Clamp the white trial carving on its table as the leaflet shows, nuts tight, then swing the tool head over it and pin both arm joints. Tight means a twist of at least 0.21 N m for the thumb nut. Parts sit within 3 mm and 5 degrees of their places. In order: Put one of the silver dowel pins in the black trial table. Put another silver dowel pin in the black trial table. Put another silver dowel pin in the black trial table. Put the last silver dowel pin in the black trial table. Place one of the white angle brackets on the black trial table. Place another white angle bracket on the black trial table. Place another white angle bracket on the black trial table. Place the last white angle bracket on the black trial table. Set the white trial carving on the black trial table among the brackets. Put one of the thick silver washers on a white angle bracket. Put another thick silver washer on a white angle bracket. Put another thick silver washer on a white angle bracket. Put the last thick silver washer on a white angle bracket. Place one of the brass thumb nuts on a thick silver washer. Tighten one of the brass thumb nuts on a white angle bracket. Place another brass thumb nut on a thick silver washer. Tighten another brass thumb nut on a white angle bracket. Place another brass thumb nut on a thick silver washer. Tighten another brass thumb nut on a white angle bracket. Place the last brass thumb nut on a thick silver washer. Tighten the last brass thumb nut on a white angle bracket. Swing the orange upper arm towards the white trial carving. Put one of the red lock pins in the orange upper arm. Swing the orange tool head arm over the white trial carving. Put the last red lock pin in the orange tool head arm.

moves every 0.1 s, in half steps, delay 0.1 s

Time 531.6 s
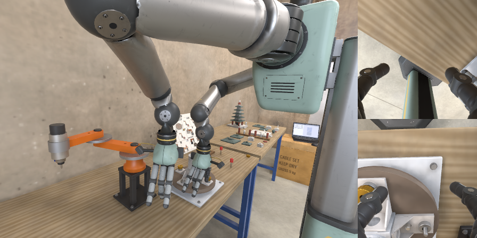C511 R526604421501600500440500420081t500452645i523602629m500551647r477602629e554502481 L491580375500600501515500599074t500547645i523399631m500455646r477399631e476473312

R498502545t500494500
R519498531t500495500
R535496515t500497500e509494521
R543498496t500499500
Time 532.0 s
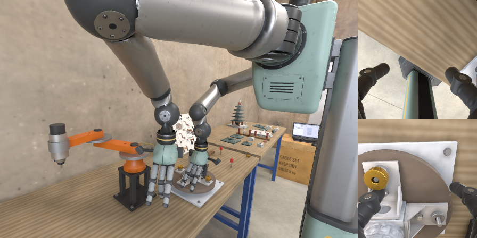C511 R529604428500600500440500420087t500446645i523602629m500551647r477602629e557501487 L491580375500600500515500599074t500547645i523399631m500455646r477399631e476473312

R546498491
R544498499t500502500
R530498507t500503500
hold
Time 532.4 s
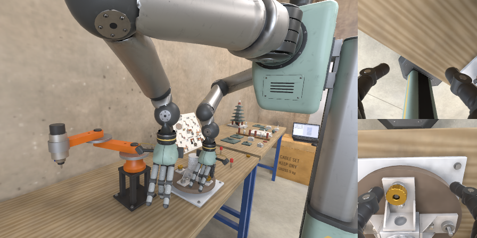C511 R537604428500600500440500420087t500446645i523602629m500551647r477602629e559502490 L492580375500600501515500599074t500547645i523399631m500455646r477399631e476473312

R505498503
hold
hold
R508500511499488502500t500503500m500497500
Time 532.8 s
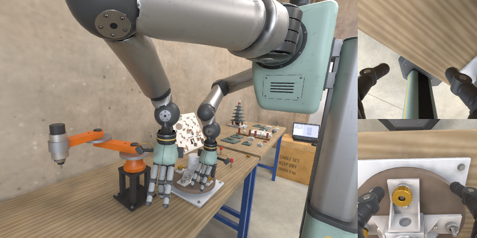C511 R537604428500600500440500420086t500447645i523602629m500551647r477602629e559501491 L491580375500600500515500599074t500547645i523399631m500455646r477399631e476473312

R513500521496478503500t500506500m500493500
R512500523496474503500t500509497m500490495
R507498520496472503500t500510494m500489491
R503500511495472502500t500509493m500489487
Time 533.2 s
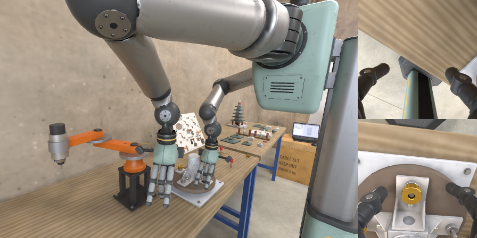C511 R539604433499600497459497409065t500456642i523602629m500538641r477602629e562499496 L492580375500600500515500599074t500547645i523399631m500455646r477399631e476473312

R503504504495474502500t500506493m500490488
R502506501496474503500t500507490m500490492
R502506501496474503500t500509490m500490496e500492504
R502508501495474502500t500509492m500490498
